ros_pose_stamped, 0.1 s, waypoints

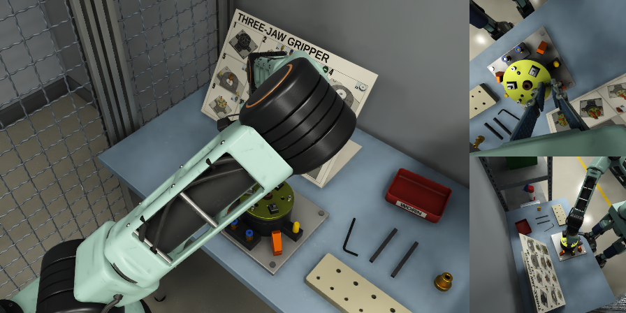R 487 71 107, 0 0 -100, 29 96 0, 16. Base. Camera -28 -317 867, 50 45 -74, 67 -74 1
pose: {position: {x: 0.4872, y: 0.0707, z: 0.1071}, orientation: {x: 0.144, y: 0.990, z: 0.000, w: 0.001}}
gripper: {position: 0.0163}
base: {forward: 0.0000, left: 0.0000, turn_left: 0.000}

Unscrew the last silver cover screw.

pose: {position: {x: 0.4871, y: 0.0707, z: 0.1070}, orientation: {x: 0.416, y: 0.909, z: 0.000, w: 0.001}}
base: {forward: 0.0002, left: 0.0001, turn_left: 0.000}
